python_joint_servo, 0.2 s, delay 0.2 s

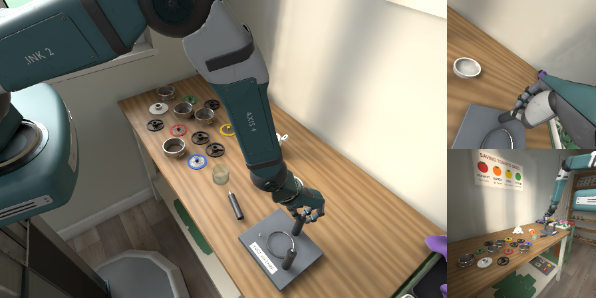R joints 23 62 100 -20 -6, 594 -212 99, -2 -6 -100, 95 -31 0, 6, tips 21 38 122, 22 57 123, 4 61 125. Torso joints 823. Camera 259 -436 718, 30 62 -72, 90 -43 0
arm.servo_j([0.399, 1.081, 1.751, -0.341, -0.107])
arm.gripper.move(0.006)
arm.move_thumb(0.021, 0.038, 0.122)
arm.move_index(0.022, 0.057, 0.123)
arm.move_middle(0.004, 0.061, 0.125)
torso.move(0.823)

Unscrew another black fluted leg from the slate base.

arm.servo_j([0.382, 1.077, 1.773, -0.391, -0.343])
arm.gripper.move(0.001)
arm.move_thumb(0.022, 0.078, 0.098)
arm.move_index(0.019, 0.032, 0.111)
arm.move_middle(0.005, 0.044, 0.117)
